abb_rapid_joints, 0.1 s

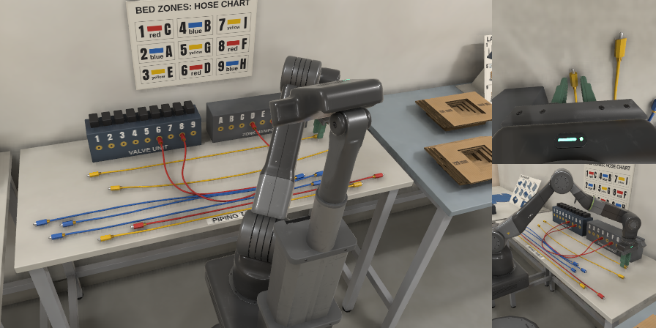R joints 34 56 54 0 71 56, 562 -420 24, 0 1 -100, -100 0 0, 25. Torso joints 405. Base. Camera -611 331 1006, 71 -28 -65, -33 -94 6
MoveAbsJ [34.2,56.0,53.7,0.1,70.6,55.7], vmax, fine, tool0;
g_MoveTo 24.8;
Set_torso [405.0];
Set_base [0.0,0.0,0.0];

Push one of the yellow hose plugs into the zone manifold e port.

MoveAbsJ [34.2,56.5,54.3,0.1,69.2,55.8], vmax, fine, tool0;
Set_base [0.2,0.0,0.0];
